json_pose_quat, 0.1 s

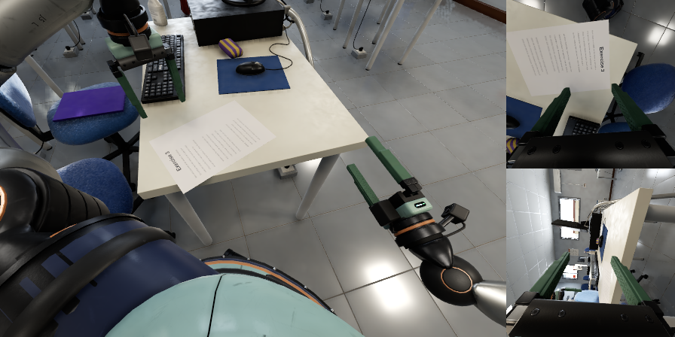R 432 -36 843, 70 71 1, 0 1 -100, 80. L 327 394 882, 0 1 -100, -92 39 0, 80. Camera 102 35 1176, 49 27 -83, 49 -87 0
{"right": {"position": [0.432, -0.036, 0.843], "rotation": [0.657, -0.651, 0.271, -0.267], "gripper": 0.080}, "left": {"position": [0.327, 0.394, 0.882], "rotation": [0.004, -0.550, 0.835, 0.004], "gripper": 0.080}}

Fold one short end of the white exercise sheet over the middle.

{"right": {"position": [0.432, -0.036, 0.826]}, "left": {"position": [0.327, 0.394, 0.864]}}
